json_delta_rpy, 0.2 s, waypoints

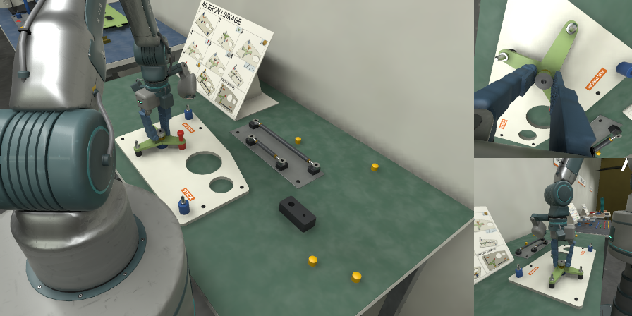R 378 430 50, 0 1 -100, 99 16 0, 30. Base. Camera -3 -411 684, 47 61 -64, 79 -62 -1

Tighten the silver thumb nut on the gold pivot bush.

{"arm": {"position": {"x": -1.5, "y": -7.2, "z": 0.5}, "rotation": {"roll": -0.1, "pitch": 0.0, "yaw": -25.5}, "grip": 0.00}, "base": {"forward": 0.0, "left": -0.2, "turn_left": 0.0}}
